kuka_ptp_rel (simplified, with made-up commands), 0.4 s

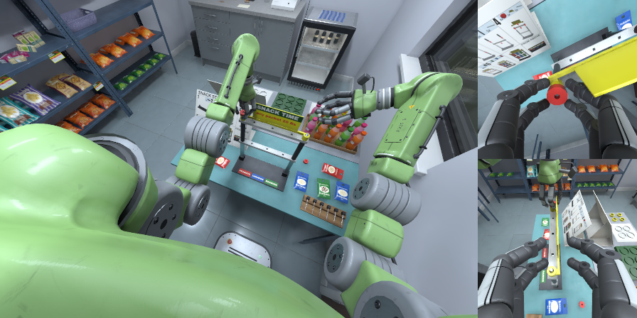R joints 8 29 58 31 117 -144 76, 621 -69 520, 2 82 -57, 100 -2 1, 30, tips 19 -23 146, 18 23 147, -18 23 147, -18 -23 147. L joints 3 24 76 12 59 -146 118, 606 227 416, 0 0 -100, -46 -89 0, 22, tips 18 19 147, 18 -19 147, -18 -19 147, -18 19 147. Torso joints 841. Base. Camera 98 27 922, 47 21 -86, 40 -92 0

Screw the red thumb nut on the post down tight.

R: GRIP(30.5)
L: PTP_REL {A1 0.03, A2 0.05, A3 -0.22, A4 0.12, A5 -0.11, A6 0.14, A7 -0.14}
L: GRIP(11.6)
L: SET_thumb({thumb_x -0.4, thumb_y -5.3, thumb_z -0.3})
L: SET_index({index_x 0.0, index_y 4.9, index_z 0.0})
L: SET_middle({middle_x 0.0, middle_y 5.3, middle_z -0.5})
L: SET_ring({ring_x 0.0, ring_y -6.0, ring_z -0.3})
